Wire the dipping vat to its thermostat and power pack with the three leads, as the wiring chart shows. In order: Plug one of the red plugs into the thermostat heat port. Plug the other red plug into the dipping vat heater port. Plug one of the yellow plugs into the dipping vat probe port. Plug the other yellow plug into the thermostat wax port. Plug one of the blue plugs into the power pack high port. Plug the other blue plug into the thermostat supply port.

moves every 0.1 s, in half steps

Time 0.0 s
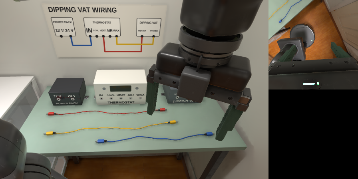C538 R522557298500600500589500455110e432489280

hold
R496500509
R493500520502498499500
R490500535505494497500
R488500548508492498500
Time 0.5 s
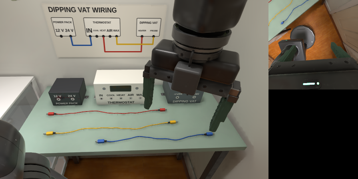C538 R521557303501600502591500458110e431489279

R486498561508492498500
R483498572510492497500
R479498576510490497500
R477500573510490497500
R480502571511490496500
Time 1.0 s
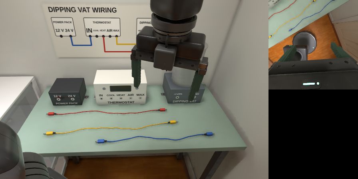C538 R516557321503600509594500465110e431489276

R483502572512490498500
R484500573511490499500
R483500576510490497500
R480500575511490496500
R479500572511490496500
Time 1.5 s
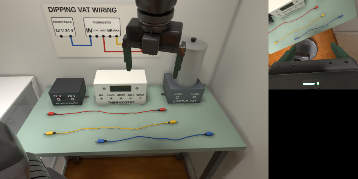C538 R511558343505598520597500475110e434489276

R474498568512492498500
R468496566512492498500
R457494559515492498500
R444494552516492500500
R437494547518492499500
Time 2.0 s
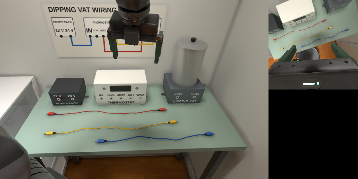C538 R500557359505594533598501483110e435489273

R435494544518492499500
R435492544518492499500
R438492544518492499500
R438494544518492499500
R439496546518492499500
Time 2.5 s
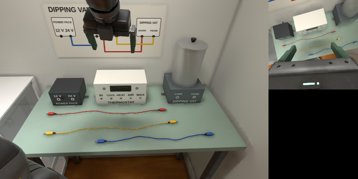C538 R484555370504588546599501489110e434490265

R439496546518492499500
R439494543518492499500
R441494542518492499500
R443496546518490499500
R443496546518490499500
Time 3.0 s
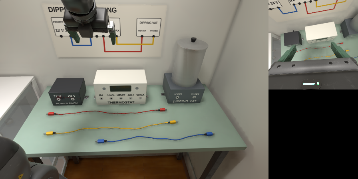C538 R466554384500579561600501498110e438491261

R440494545518492499500
R443496541516494500500
R449498540516492500500
R460496534513494499500
R469496527509496500500
